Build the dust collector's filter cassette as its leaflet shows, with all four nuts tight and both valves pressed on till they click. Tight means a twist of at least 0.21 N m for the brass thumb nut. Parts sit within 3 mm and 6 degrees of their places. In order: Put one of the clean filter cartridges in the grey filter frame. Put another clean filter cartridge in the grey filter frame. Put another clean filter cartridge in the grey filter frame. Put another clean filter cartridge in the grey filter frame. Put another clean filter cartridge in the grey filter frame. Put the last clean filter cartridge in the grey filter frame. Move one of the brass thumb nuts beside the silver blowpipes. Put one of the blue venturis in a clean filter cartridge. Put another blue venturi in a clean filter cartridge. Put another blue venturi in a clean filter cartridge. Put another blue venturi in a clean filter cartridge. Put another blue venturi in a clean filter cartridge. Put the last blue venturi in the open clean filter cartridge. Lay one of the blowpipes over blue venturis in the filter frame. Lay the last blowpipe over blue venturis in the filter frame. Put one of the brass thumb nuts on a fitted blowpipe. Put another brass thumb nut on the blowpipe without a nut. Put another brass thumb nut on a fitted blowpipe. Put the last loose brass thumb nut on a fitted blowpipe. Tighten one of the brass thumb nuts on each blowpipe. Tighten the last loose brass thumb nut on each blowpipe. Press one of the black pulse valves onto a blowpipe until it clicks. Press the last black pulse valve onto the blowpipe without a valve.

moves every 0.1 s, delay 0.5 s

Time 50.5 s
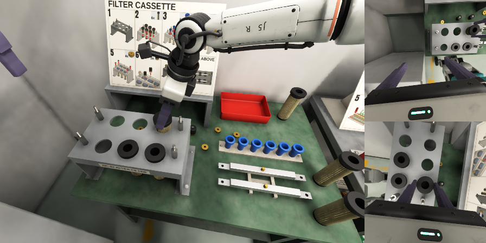C549 R484601334468595505516500599058e569515295 L407547318500600500600500495128e379494250 E503549

hold
R500500500
hold
hold
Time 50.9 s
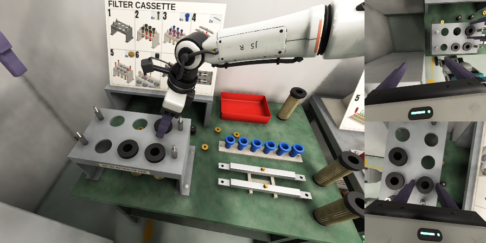C549 R484607334468595505516500599070e568519297 L407547318500600500600500495128e379494250 E503549

R501488500e499488497
R505477499500501499500e503483495
R519475496500501497500
R535481493499502496514
R547486491499503495500
R553491489499503494500
R554495489498503494500
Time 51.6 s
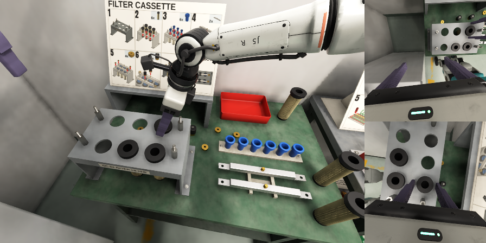C549 R485603334468595505516500599070e568517296 L407547318500600500600500495128e379494249 E503549

R554497489498503494500e533489482
R555498489498502494500e532490480
R555498489498502494500e532494479
R555499489498503494500e530497479
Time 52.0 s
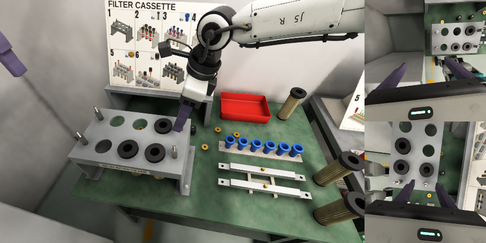C549 R501596331474597506520499598070e578510292 L407547318500600500600500495128e379494250 E503549

R555499489498503494500e529498478
R555500489498503494500e529501477
R555500489498503494500e531511478
R555500489498503494500e530513477
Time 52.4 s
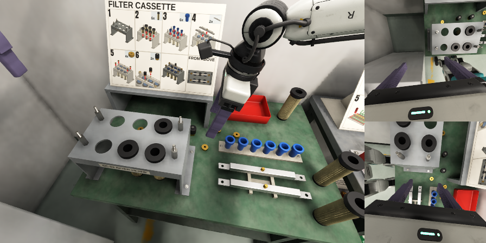C549 R525594326482598505524500597084e593505284 L407547318500600500600500495128e379494250 E503549

R555501489498503494500e528515476
R554501489498503493500e526517476
R554501489497503493500e524519476
R555501489497503494500e522520475
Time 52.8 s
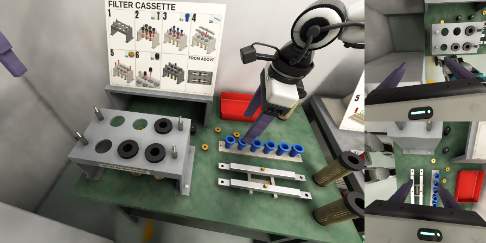C549 R549594321491600503528500596084e608505273 L407547318500600500600500495128e379494250 E503549

R556502489498503494500
R555502489498503494500
R554503489497503494500e514517477
R555504489497503494500
